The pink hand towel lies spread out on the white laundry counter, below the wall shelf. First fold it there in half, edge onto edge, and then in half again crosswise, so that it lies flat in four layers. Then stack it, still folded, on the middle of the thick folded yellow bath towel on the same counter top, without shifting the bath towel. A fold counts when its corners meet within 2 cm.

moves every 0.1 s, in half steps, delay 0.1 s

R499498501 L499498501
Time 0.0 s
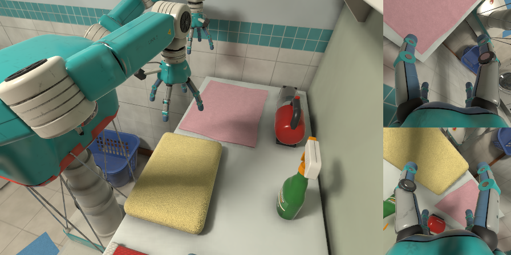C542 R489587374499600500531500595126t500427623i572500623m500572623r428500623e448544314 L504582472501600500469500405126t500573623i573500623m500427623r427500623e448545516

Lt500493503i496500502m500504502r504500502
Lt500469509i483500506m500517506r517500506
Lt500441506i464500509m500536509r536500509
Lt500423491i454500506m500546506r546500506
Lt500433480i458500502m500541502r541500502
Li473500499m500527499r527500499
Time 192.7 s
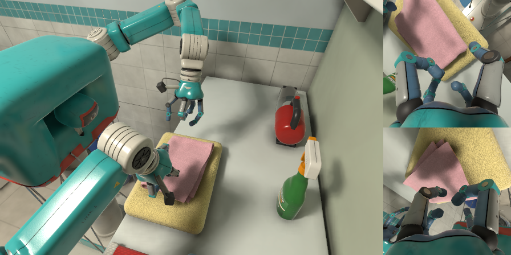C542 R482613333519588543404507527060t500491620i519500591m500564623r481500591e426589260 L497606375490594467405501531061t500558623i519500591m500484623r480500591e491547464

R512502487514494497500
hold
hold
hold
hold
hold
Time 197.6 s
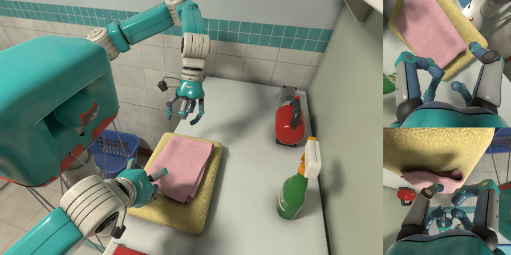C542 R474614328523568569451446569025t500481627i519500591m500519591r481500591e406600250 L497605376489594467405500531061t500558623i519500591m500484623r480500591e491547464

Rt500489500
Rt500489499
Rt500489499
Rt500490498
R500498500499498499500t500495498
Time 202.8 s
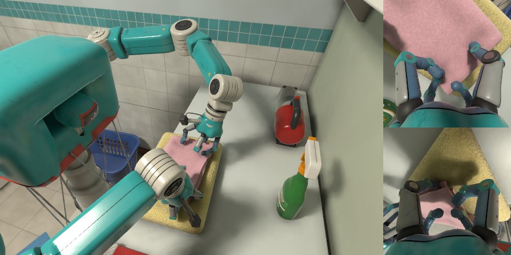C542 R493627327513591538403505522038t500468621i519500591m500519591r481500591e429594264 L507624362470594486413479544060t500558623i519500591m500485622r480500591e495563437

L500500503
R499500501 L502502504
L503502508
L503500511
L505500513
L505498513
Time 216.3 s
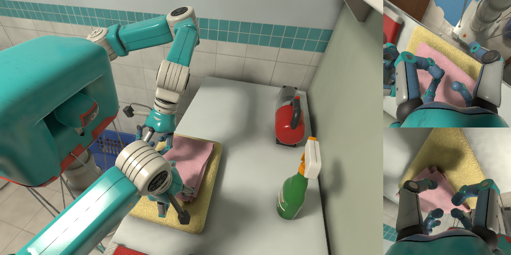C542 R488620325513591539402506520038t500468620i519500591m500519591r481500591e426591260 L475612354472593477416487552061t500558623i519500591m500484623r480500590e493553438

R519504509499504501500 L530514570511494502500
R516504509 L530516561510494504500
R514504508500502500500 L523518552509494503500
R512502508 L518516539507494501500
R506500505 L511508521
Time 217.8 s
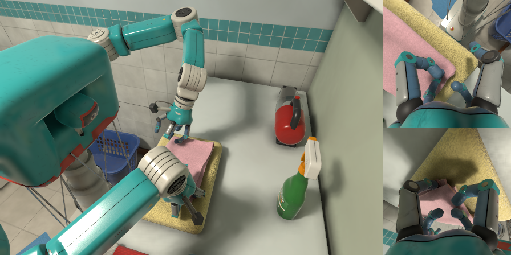C542 R494627328513591539403504522038t500468620i519500591m500519591r481500591e430594265 L485623375470594485413479544061t500558623i519500591m500484623r480500590e495558454

R497500500
R493500499 L499500501
R490500496
R489500498
R489500498
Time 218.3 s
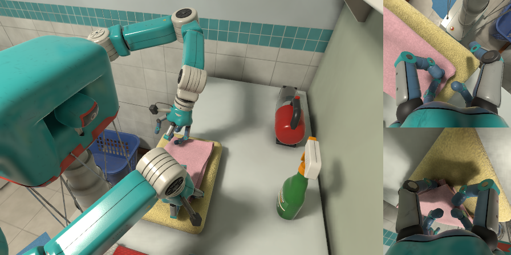C542 R493628327513591539403505522039t500467620i519500591m500519591r481500591e430595264 L485624375470594485413479544060t500558623i519500591m500484622r480500590e495558454

R489500498
R490500496
hold
hold
hold
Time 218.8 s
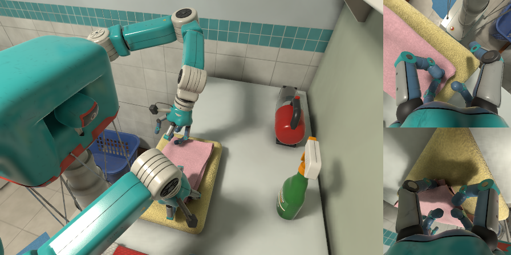C542 R491628327513591539403505522039t500467621i519500591m500519591r481500591e428595263 L485624375470594485413479544060t500558623i519500591m500485622r480500590e495558454

hold
R493500499
R489498498
R484498496
R480498495
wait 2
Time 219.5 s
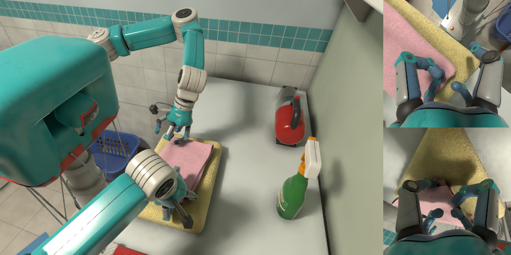C542 R489627326513591538403505522039t500467621i519500591m500519591r481500591e426595261 L485624375470594485413479544060t500558623i519500591m500485622r480500590e495558454

hold
R499498499502496507500
R498496496503490514500
R500494497503486517500
R500496497502486516500
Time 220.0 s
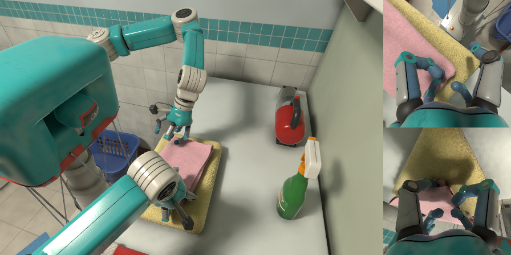C542 R488627326507591540402499518039t500467621i519500591m500519591r481500591e427595262 L485624375470594485413479544060t500558623i519500591m500485622r480500590e495558454

R499498499502492510500
hold
hold
Rm500495502
hold
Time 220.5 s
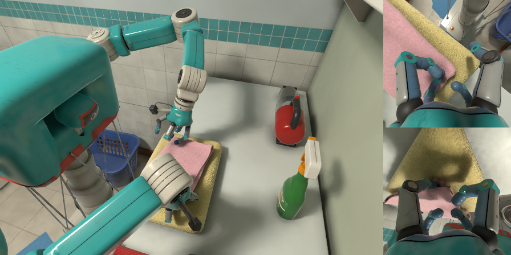C542 R488627325498591542401492512039t500467621i519500591m500519591r481500591e430594264 L485624375470594485413479544060t500558623i519500591m500485622r480500590e495558454

Rm500495502
Rm500494502
Rm500494501
Rm500494501
Rm500494501
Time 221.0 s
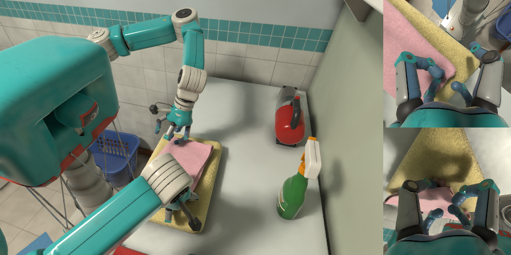C542 R488627325498591542401492512031t500467621i519500591m500511595r481500591e430594264 L485624375470594485413479544060t500558623i519500591m500485622r480500590e495558454

Rm500494501
Rm500494501
Rm500494500
Rm500494500
Rm500494500
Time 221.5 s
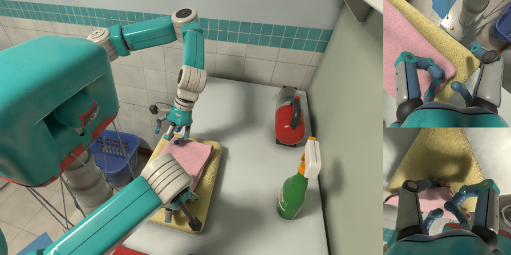C542 R488627325498591542401492512023t500467621i519500591m500503596r481500591e430594264 L485624375470594485413479544060t500558623i519500591m500485622r480500590e495558454

Rm500494500
Rm500494500
Rm500496501
Rm500498502
Rm500500504
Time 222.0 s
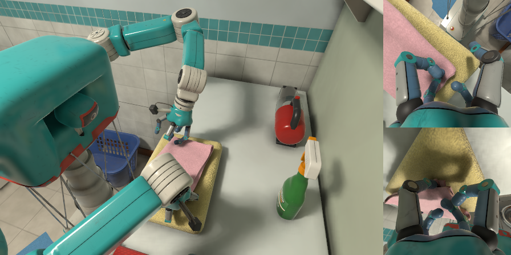C542 R488627325498591542401492512015t500467621i519500591m500495598r481500591e430594264 L485624375470594485413479544060t500558623i519500591m500485622r480500590e495558454

Rm500500504
Rm500501504
Rm500501504
Rm500501504
Rm500501504
Rm500502504
Rm500502504
Rm500502504
Rm500502504
Rm500502504
Rm500502504
R497500500m500503504
Rm500503504
Rm500503504
Rm500498501
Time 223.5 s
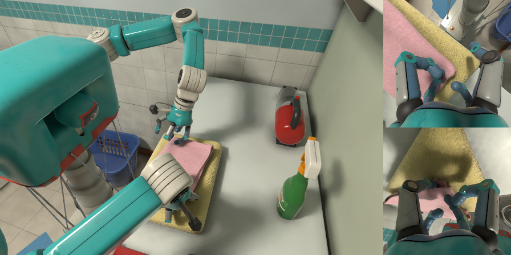C542 R488626325498591542401492512022t500467621i519500591m500502615r481500591e430594264 L485624375470594485413479544060t500558623i519500591m500485622r480500590e495558454

Rm500504504
Rm500505504
Rm500506505
hold
Rm500505504
Rm500505504
Rm500505504
hold
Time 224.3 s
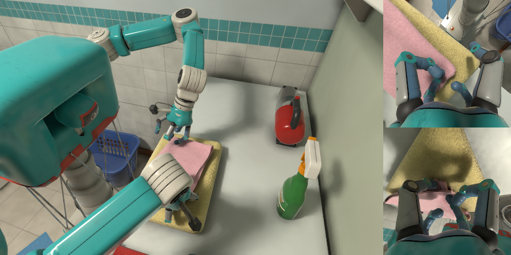C542 R488626325498591542401492512025t500467620i519500591m500505619r481500591e430594264 L485624375470594485413479544060t500558623i519500591m500485622r480500590e495558454

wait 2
R497502500499510501500
R497502500499518501500
R497502500500514500500
hold
R497502500
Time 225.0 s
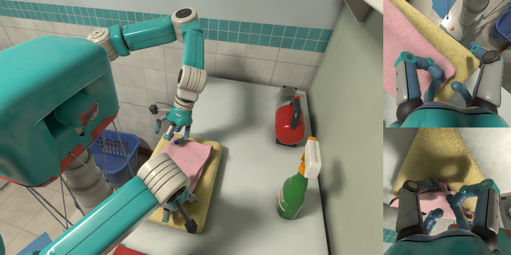C542 R488626325501591541402492520024t500468620i519500591m500506621r481500591e429594263 L485624375470594485413479544060t500558623i519500591m500485622r480500590e495558454

hold
hold
Rt500509500m500498500
Rt500514500
hold
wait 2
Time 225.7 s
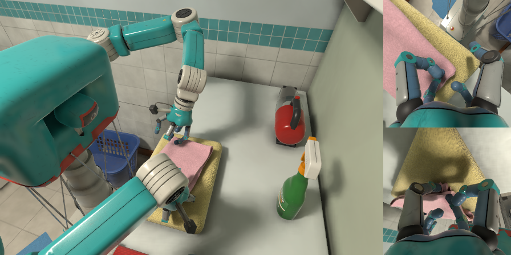C542 R488626325501591542402492521013t500478621i519500591m500504621r481500591e429594263 L485624375470594485413479544060t500558623i519500591m500485622r480500590e495558454

hold
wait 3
R497502500500510500500
R497502500500518500500
hold
hold
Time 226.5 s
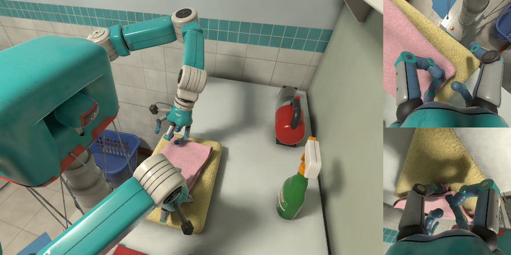C542 R488627325504591542404492527011t500480621i519500591m500504621r481500591e428595263 L485624375470594485413479544060t500558623i519500591m500485622r480500590e495558454

R500502500500502500500t500502499
hold
Rt500507499
hold
hold
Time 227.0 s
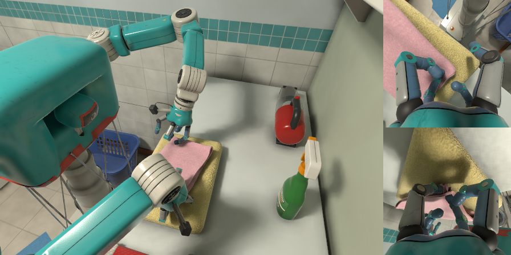C542 R488627325504591542405492529010t500481621i519500591m500504621r481500591e428595262 L485624375470594485413480544060t500558623i519500591m500485622r480500590e495558454

Rt500504499
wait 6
R497498500
R497494500
R499492501
R499488501
